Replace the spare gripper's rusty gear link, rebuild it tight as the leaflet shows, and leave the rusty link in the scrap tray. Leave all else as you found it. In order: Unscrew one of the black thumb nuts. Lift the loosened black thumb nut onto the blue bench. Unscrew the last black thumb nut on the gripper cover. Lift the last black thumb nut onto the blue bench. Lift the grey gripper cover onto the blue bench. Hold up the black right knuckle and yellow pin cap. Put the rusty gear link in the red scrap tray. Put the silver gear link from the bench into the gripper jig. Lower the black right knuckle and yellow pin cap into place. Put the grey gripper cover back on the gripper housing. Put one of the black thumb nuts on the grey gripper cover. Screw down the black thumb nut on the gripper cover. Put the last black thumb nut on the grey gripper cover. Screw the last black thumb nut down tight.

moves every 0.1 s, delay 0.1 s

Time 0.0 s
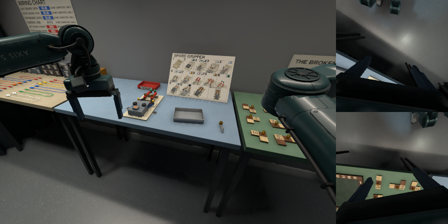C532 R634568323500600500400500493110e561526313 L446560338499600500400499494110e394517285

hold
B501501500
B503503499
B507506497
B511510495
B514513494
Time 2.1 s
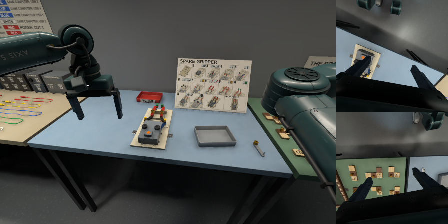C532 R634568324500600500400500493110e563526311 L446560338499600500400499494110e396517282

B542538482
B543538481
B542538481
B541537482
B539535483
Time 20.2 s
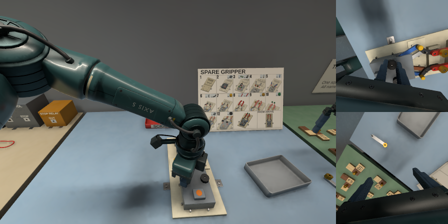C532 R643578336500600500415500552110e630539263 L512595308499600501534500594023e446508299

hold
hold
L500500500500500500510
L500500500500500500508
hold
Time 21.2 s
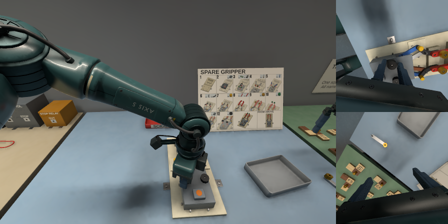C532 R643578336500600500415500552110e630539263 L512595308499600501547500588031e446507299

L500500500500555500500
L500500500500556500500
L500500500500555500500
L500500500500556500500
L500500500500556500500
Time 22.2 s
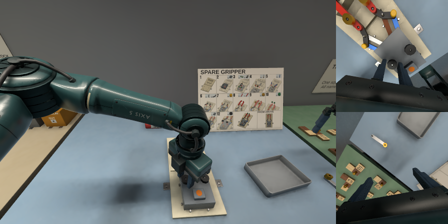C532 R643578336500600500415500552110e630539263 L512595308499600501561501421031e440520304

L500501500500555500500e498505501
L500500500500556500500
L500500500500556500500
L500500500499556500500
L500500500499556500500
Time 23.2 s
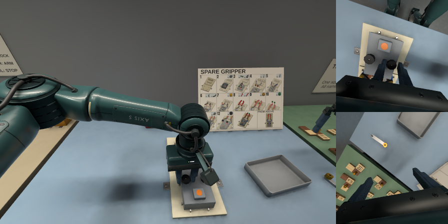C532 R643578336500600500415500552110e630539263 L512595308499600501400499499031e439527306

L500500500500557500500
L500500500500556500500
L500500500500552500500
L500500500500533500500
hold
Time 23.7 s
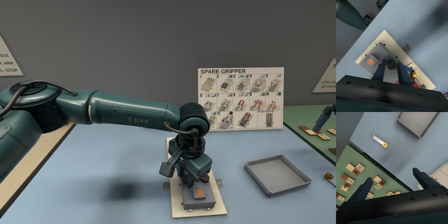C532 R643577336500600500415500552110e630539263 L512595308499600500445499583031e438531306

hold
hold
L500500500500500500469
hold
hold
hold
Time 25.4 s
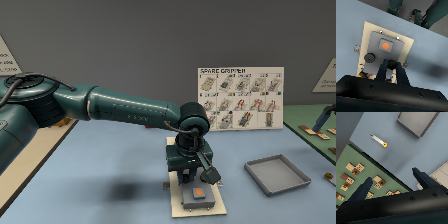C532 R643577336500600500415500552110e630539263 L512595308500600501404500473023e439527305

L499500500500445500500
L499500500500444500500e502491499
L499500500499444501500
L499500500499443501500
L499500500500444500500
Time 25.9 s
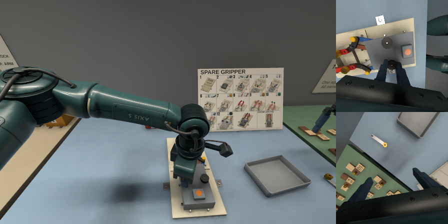C532 R643578336500600500415500552110e630539263 L512595308500600501465501406023e439524305

L499500500500445500500e502489497
L499500500499443500500
L499500500499444501500
L499500499499444501500
L499500499500444500500
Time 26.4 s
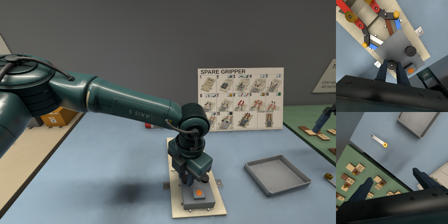C532 R643578336500600500415500552110e630539263 L512595308499600501573501432023e441519304

L499500499500444500500
L499500499499444500500
L500500499499445500500
L500500499500445500500
L500500500500444500500e507485494
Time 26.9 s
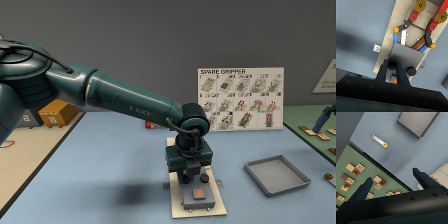C532 R643578336500600500415500552110e630539263 L512595308499600501595500530023e442514302

L500500500500443500500
L500500500500444500500
L500500500500457500500
L500500500500480500500
hold
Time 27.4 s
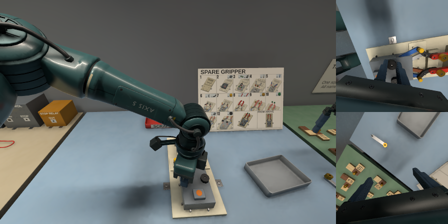C532 R643578336500600500415500552110e630539263 L512595308499600500528500596023e446506299

hold
L500500501500500500510
L500500501500500500507
L500500500
hold
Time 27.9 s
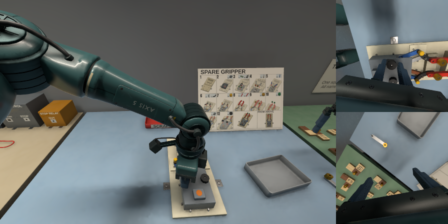C532 R643578336500600500415500552110e630539263 L512595308499600500523500597032e446506299

L500500500500504500500
L500500500500524500500
L500500500500545500500
L500500500500554500500
L500500500500555500500
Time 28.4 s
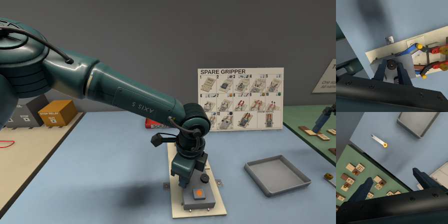C532 R643578336500600500415500552110e630539263 L512595308499600500555500583030e445509300

L500500500500555500500
L500500500500556500500
L501500500500556499500
L500500500500556500500e496509503
L499501500500556500500
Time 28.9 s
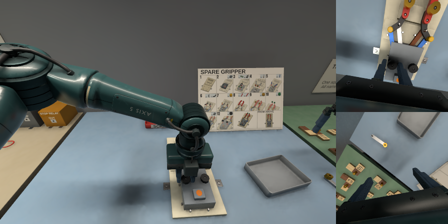C532 R643578336500600500415500552110e630539263 L512595308500600501600500493030e441516303

L500500499500555500500
L500500500500556500500
L501500500500556500500
L500500500500556500500e498507502
L500500500500556500500
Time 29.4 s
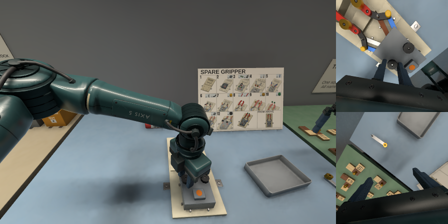C532 R643578336500600500415500552110e630539263 L512595308499600501543501410030e440521304

L500500500500555500500
L500501500500555500500
L500500500500556500500
L500500500500555500500e499503500
L500500500499555500500
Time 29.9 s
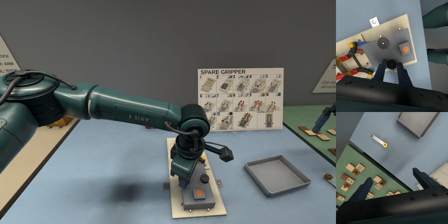C532 R643578336500600500415500552110e630539263 L512595308499600501451500413030e439526305

L500500500500556500500
L500500500500556500500
L500500499500556500500
L500500500500555500500
L500500500500555500500e500504501
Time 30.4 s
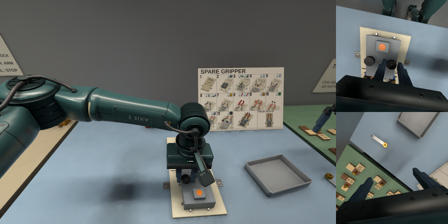C532 R643577336500600500415500552110e630539263 L512595308499600501401499510030e438528306

L500500500500555500500
L500501500500552500500
L500501500500533500500
L500500500500512500500
hold
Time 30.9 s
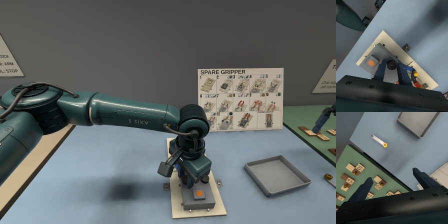C532 R643578336500600500415500552110e630539263 L512596308499600501446499584030e438532306

hold
L500500500500500500470
hold
hold
hold
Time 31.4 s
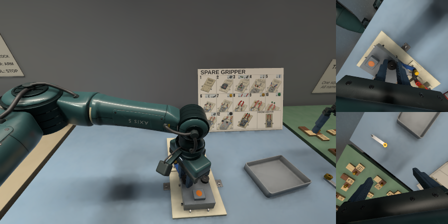C532 R643578336500600500415500552110e630539263 L512596308499600501448499585024e438532306

L500500500500496500500
L500499500500476500500
L500499500500455500500e501493499
L500499500500446500500
L500500500500444500500
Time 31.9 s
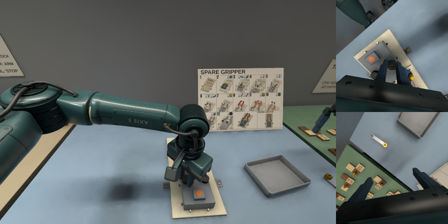C532 R643578336500600500415500552110e630539263 L512595308499600501422499563023e438530306

L500499501500444500500
L500499501500444500500
L500500500500445500500
L500500500500444500500e501493499
L499499500500444500500
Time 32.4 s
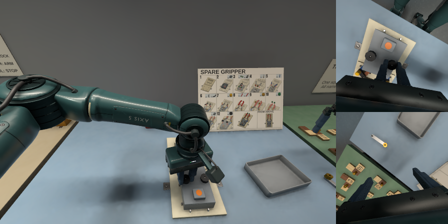C532 R643578336500600500415500552110e630539263 L512595308499600501407500463023e439528306

L499499500500443500500
L499499500499445500500
L499499500499445500500e502491498
L499500500500443501500
L499500500500444501500
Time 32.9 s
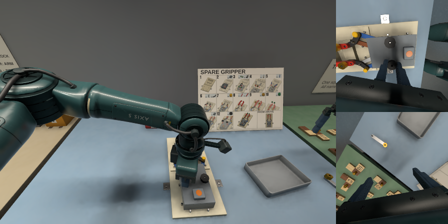C532 R643578336500600500415500552110e630539263 L512595308500600501487501401023e439524305

L499499500500445500500
L499499499500444500500
L499499499499444500500
L499499499499444501500e504489497
L499500499500444501500
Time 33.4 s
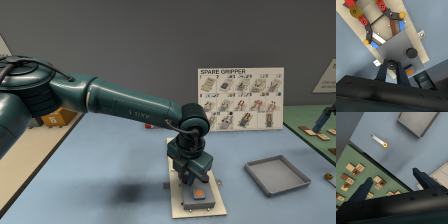C532 R643578336500600500415500552110e630539263 L512595308500600501573501432023e440519304

L499500499500444500500
L499499499500445500500
L500499500499444500500
L500499500499443500500e507485494
L500500500500444500500
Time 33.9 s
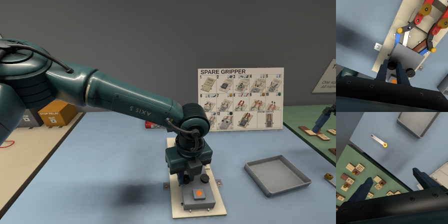C532 R643578336500600500415500552110e630539263 L512595308499600501595500530023e442513302

L500500500500445500500
L500499500500448500500
L500499500500468500500
L500499500500489500500
hold
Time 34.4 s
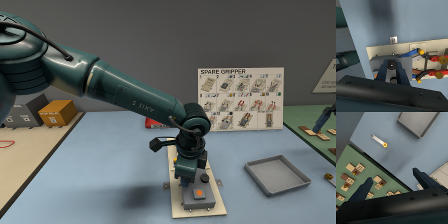C532 R643578336500600500415500552110e630539263 L512595308499600500527500596023e446506299

hold
hold
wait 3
L501499500500500500510
L501499500500500500507
L500499500
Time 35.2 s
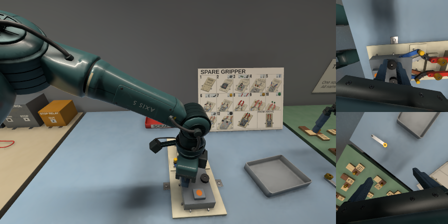C532 R643578336500600500415500552110e630539263 L512595308499600500523500597029e446506299

hold
L500500500500513500500
L500500500500535500500
L500500500500550500500
L500500500500554500500
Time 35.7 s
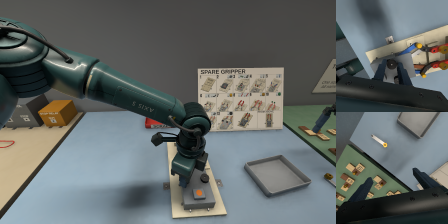C532 R643578336500600500415500552110e630539263 L512594308499600501555500584030e445508300

L500501499500556500500
L500500500500556500500
L500500500500556500500
L500500500500556500500
L500500500500556500500
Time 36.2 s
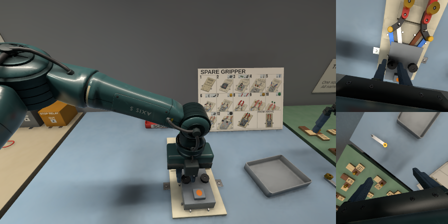C532 R643578336500600500415500552110e630539263 L512595308499600501600501493030e442515303

L500500500500555500500
L500501500500556500500
L500500500500555500500e497507502
L500500500500556500500
L500500499499556500500
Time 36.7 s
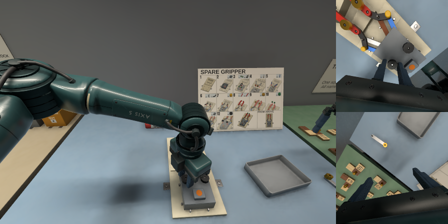C532 R643578336500600500415500552110e630539263 L512595308499600501544501410030e440521304

L500500500499556500500
L500500501500556499500e498505501
L500500500500556499500
L500500500500555500500
L500500500500556500500
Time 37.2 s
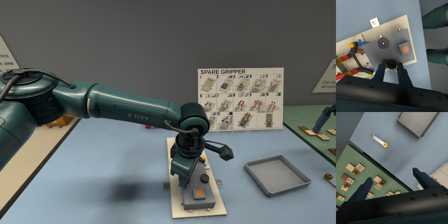C532 R643578336500600500415500552110e630539263 L512595308500600500443500418030e439525305

L500500500500556500500
L500500500500555500500
L500500500500555500500
L500500500500556500500e500502500
L500500500500556500500
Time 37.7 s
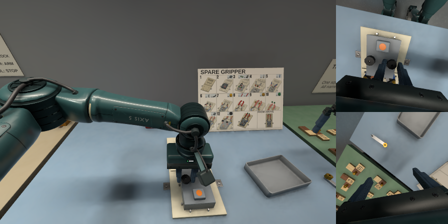C532 R643578336500600500415500552110e630539263 L512595308499600500400499499030e438529306

L500500500500556500500
L500500500500556500500
L500500500500542500500
L500500500500521500500
hold
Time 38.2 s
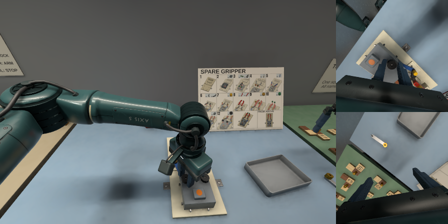C532 R643577336500600500415500552110e630539263 L512594308499600500446499584030e438531306

hold
hold
hold
L500501499
hold
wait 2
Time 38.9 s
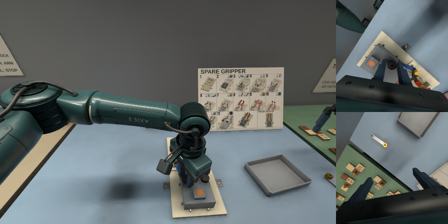C532 R643577336500600500415500552110e630539263 L512594308499600501448499585030e438531306

L500500500500500500470
hold
hold
hold
L500500500500488500500
L500500500500465500500
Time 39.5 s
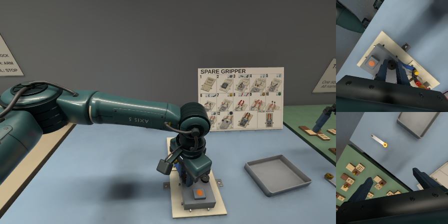C532 R643577336500600500415500552110e630539263 L512594308499600501448499585023e438531306

L500500500500449500500e501492499
L500500501500445500500
L500500501500444500500
L500500501500444500500
L500500500500444500500
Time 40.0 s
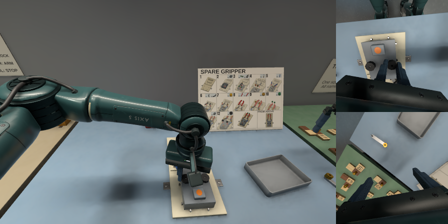C532 R643577336500600500415500552110e630539263 L512594308499600500401499514023e438528306

L500500500500443500500
L500500500500445500500
L500500500500444500500
L499500500500444500500
L499500500500444500500
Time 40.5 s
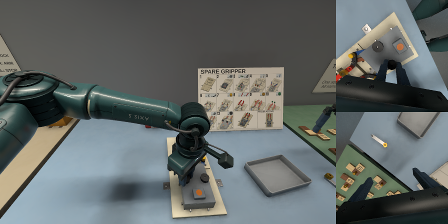C532 R643578336500600500415500552110e630539263 L512594308500600501438500421023e439526305

L499500500500444501500e503489498
L499500500500444501500
L499500500500444500500
L499500499500444500500
L499500499499444501500
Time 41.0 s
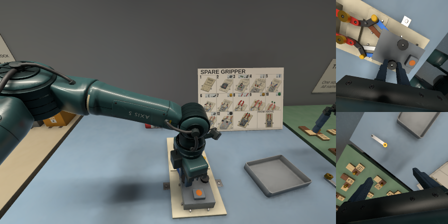C532 R643578336500600500415500552110e630539263 L512595308500600501538501408023e440522304

L499500499499444501500
L499500499500443500500
L500500499500444500500
L500500499499445500500e505487496
L500500499499445500500
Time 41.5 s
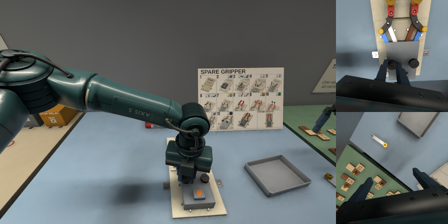C532 R643578336500600500415500552110e630539263 L512595308499600501599501489023e441517303

L500500500500444500500
L500500500500444500500
L500500500500445500500
L500500500500445500500
L500500500500456500500
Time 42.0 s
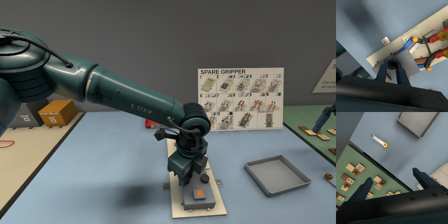C532 R643578336500600500415500552110e630539263 L512595308499600501559500581023e444510301

L501500500500478500500
hold
hold
L500500501500500500510
L500500501500500500507
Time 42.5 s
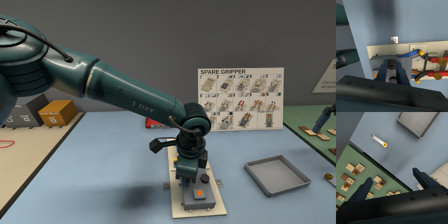C532 R643578336500600500415500552110e630539263 L512595308499600501523500597023e446507299

hold
hold
L500500500500504500500
L500500499500524500500
L500500500500545500500
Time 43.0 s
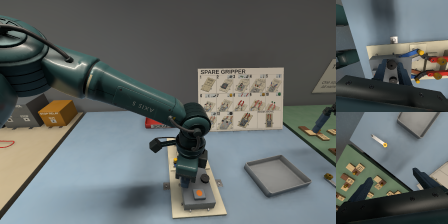C532 R643578336500600500415500552110e630539263 L512595308499600501524500597030e445507299

L500500500500555500500
L500500500500557500500
L500501500500557500500
L500500500500556500500
L500500500500556500500
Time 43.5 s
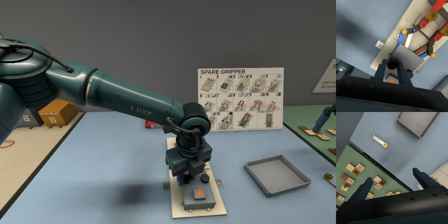C532 R643578336500600500415500552110e630539263 L512595308499600501594501533030e442514302

L500500500500556500500
L500500500500557500500e497507502
L500500500500556500500
L500500499500556500500
L500500500500557500500
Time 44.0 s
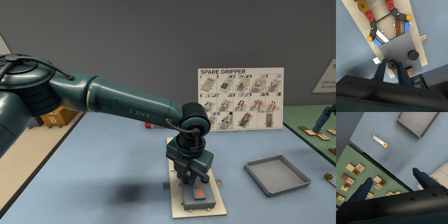C532 R643578336500600500415500552110e630539263 L512595308499600501575501434030e440520304

L500500500500556500500
L500501500500556500500
L500501500500556500500
L500500500499556500500e499505501
L500500500500556500500
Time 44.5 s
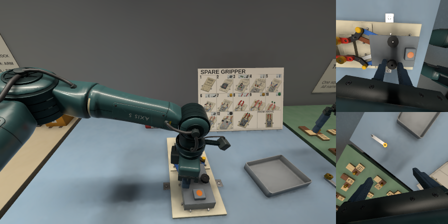C532 R643578336500600500415500552110e630539263 L512595308499600501487501401030e439525305

L500500500500556500500
L500500500500556500500
L500500500500557500500
L500500500500557500500
L500500500500553500500
